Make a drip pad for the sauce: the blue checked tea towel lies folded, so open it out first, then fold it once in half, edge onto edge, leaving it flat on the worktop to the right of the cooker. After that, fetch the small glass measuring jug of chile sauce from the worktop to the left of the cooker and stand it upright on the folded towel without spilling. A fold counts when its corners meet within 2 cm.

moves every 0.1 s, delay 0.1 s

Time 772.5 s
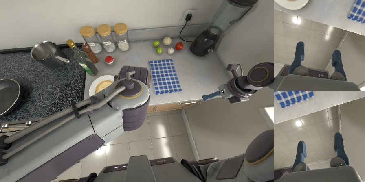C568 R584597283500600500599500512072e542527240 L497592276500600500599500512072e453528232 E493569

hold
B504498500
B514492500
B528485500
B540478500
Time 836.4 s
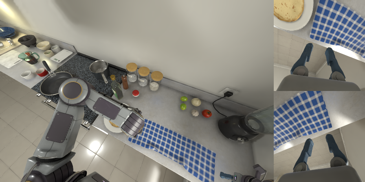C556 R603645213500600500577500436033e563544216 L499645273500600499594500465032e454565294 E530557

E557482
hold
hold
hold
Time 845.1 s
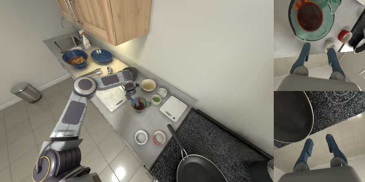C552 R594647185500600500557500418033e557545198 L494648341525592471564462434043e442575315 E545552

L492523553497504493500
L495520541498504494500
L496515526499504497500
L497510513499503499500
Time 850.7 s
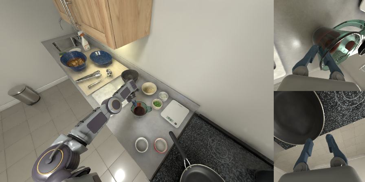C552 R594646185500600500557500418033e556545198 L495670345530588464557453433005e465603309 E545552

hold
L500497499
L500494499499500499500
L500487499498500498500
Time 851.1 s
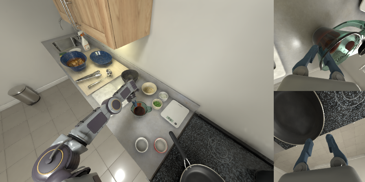C552 R594646185500600500557500418033e556545198 L495670345530589464558453433005e466603309 E545552

L500479500496500497500
L499470500496500496500
L499464499
L494463495e491475507
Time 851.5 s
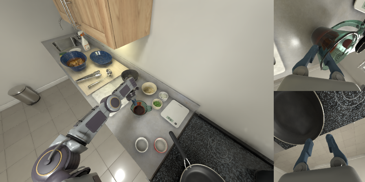C552 R594646185500600500557500418033e556545198 L495663345532587462557451434005e465600310 E545552

L490466490497499499500e470468514
L485469484497500499500e438467520
L480467479e413472521
Re500500500 L475462475500501496500e407479511
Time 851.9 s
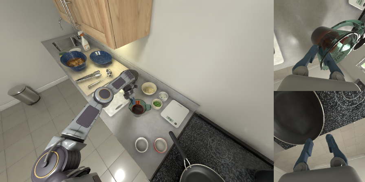C552 R594646185500600500557500418033e556544198 L490653340530587461558451435005e449588316 E545552

L471462472e416484502
L470465470e431484494
L470468469e443486489
L470470469e449490487
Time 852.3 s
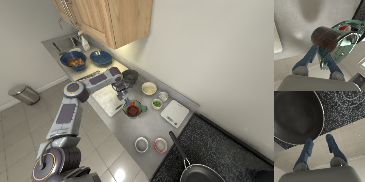C552 R594646185500600500557500418033e556545198 L482643332532587462556451434005e428584316 E545552

L472472470e454491485
L475475474e464495486
L481480479e473496488
L487486486e482496491
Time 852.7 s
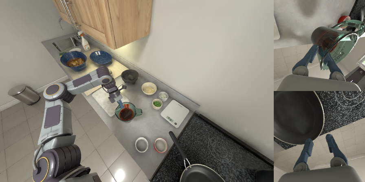C552 R594646185500600500557500418033e557545198 L472635322532587462556450434005e413581311 E545552

hold
hold
hold
hold
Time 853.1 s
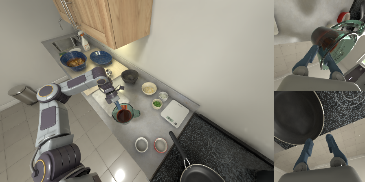C552 R594646185500600500557500418033e556545198 L470633320532587462556450434005e408580309 E545552

hold
L500497500498500498500
B500499500
B500497500
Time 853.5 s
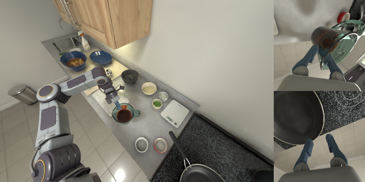C552 R594646185500600500557500418033e556545198 L470633320533586461556449434005e408580309 E545552

B500493500
B500489500
B500484500
B499480500
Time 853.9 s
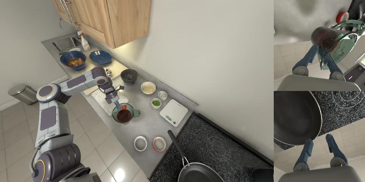C552 R594646185500600500557500418033e556545198 L470632320533586461556449434005e408580309 E545552

L501498500 B499477500
B499473500
B500469500
B500465500
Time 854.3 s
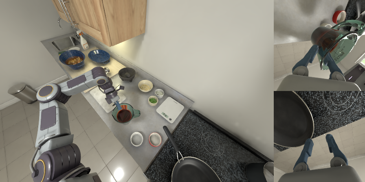C552 R594646185500600500557500418033e556545198 L470633320533586461556449434005e408580309 E545552

B499462500
B499459500
L500498500498500498500 B499455500
B499452500
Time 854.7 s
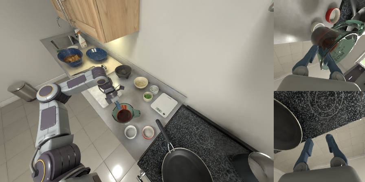C552 R594646185500600500557500418033e555545200 L470633320533586461556449434005e407580311 E545552

B499449500
B499446500
B499443500
B499441500
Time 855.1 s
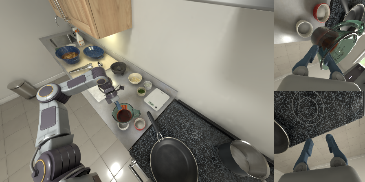C552 R594646185500600500557500418033e554545201 L470633320533586461555448435005e406580311 E545552

B499438500
B499436500
B499434500
B499432500
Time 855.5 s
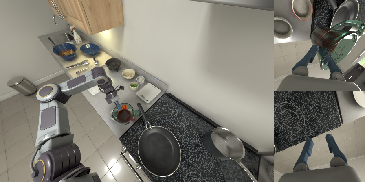C552 R594646185500600500557500418033e556545198 L470633320533586461555448435005e408580309 E545552

B499430500
B498428500
B498427500
B499426500
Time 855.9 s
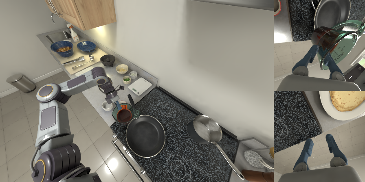C552 R594646185500600500557500418033e554545201 L470633320533586461555448435005e405580312 E545552

B499425500
B499425500
B498425500
B498424500
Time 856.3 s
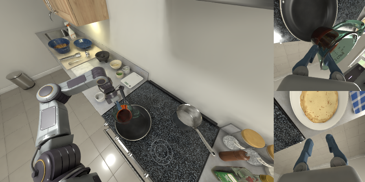C552 R594646185500600500557500418033e554545201 L470633320533586461555448435005e405580312 E545552

B499424500
B499424500
B499424500
B498425500
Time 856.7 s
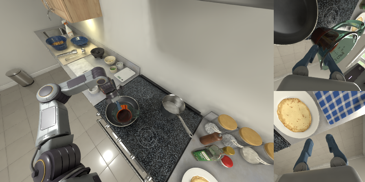C552 R594646185500600500557500418033e556545198 L470633320533586461555448435005e408580309 E545552

B498426500
B499427500
B499428500
B499430500
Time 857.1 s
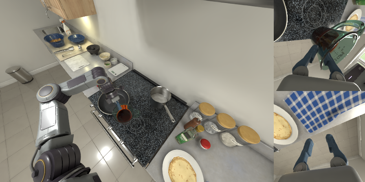C552 R594646185500600500557500418033e554545201 L470633320533586461555448435005e405580312 E545552

B499431500
B499433500
B499435500
B499438500
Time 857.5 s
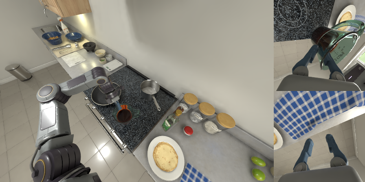C552 R594646185500600500557500418033e554545201 L470633320533586461555448435005e406580311 E545552

B499440500
B499442500
B499445501
B499448501
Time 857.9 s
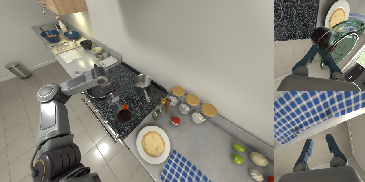C552 R594646185500600500557500418033e556545198 L470633320533586461555448435005e408580309 E545552

B499451500
B499454499
B499457500
B499461500
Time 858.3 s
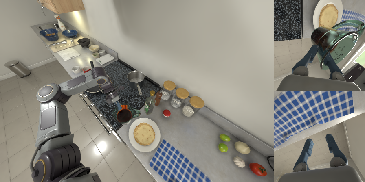C552 R594646185500600500557500418033e556545198 L470633320533586461555448435005e408580309 E545552

B499465500
B499468500
B500472500
B500476500
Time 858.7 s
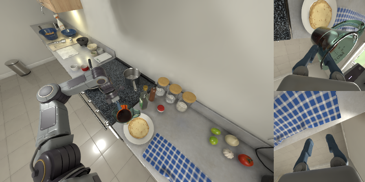C552 R594646185500600500557500418033e555545200 L470633320533586461555448435005e407580310 E545552

B500480500
B499483500
B499487500
B500491500
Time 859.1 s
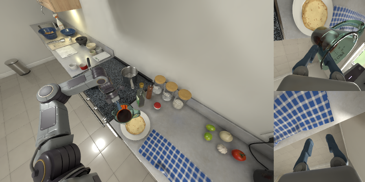C552 R594646185500600500557500418033e556545199 L470633320533586461555448435005e408580309 E545552

hold
hold
hold
hold
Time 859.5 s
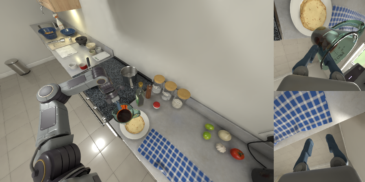C552 R594646185500600500557500418033e557545198 L470633320533586461555448435005e408580309 E545552

hold
L504499497
L510500493
L521502485e505493501
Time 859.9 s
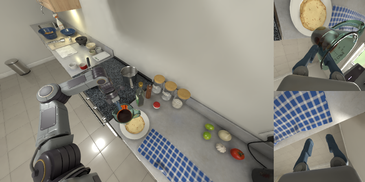C552 R594646185500600500557500418033e556545198 L471633319533586461556448435005e408580309 E545552

L530504478e509491502
L536505472
L539506469
L541506468
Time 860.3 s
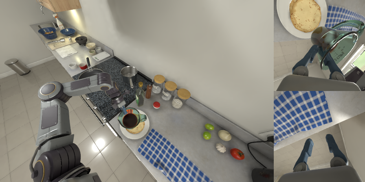C552 R594646185500600500557500418033e556545198 L481635312533586461556449435005e411578310 E545552

L543506468
L543506467
L543506467
L543506467
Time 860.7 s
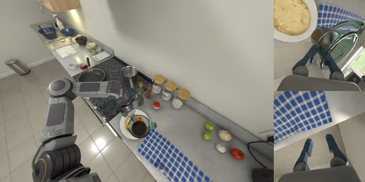C552 R594646185500600500557500418033e556545198 L496638301533586461556449435005e420576313 E545552

L543506467e542500505
L544506467e545502503
L544507467e546504501
L544507467e547504498
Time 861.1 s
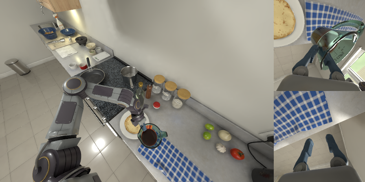C552 R594646185500600500557500418033e556545198 L510642290533586461556449435005e434575315 E545552

L544506467e547505495
L543506467e547506492
L543506468e547507489
L542508469e546509486
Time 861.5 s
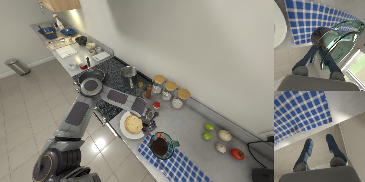C552 R594646185500600500557500418033e556545198 L527646277533586461556449435005e455576313 E545552

L541510470e546512483
L540513471e542513482
L538515472e541515479
L537517472e538516478
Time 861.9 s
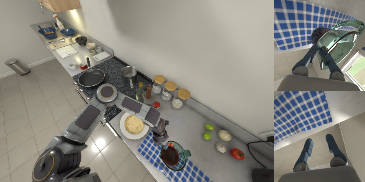C552 R594646185500600500557500418033e556545198 L540651267533586461556449435005e471580307 E545552

Re500499500 L536517473e537517476
Re500500500 L534518475e534518475
Re500501499 L530520479e529519476
Re500500498 L522521484e522519480
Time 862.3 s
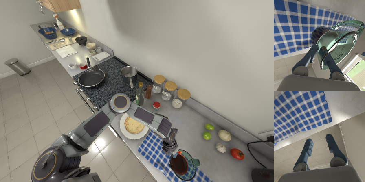C552 R594646185500600500557500418033e556545198 L552658258533586461556449435005e483586298 E545552

Re500499497 L515521490e515519486
Re500499498 L508518495e508516492
Re500500500 L504513499e504512496
Re500501501 L502507501e501507498
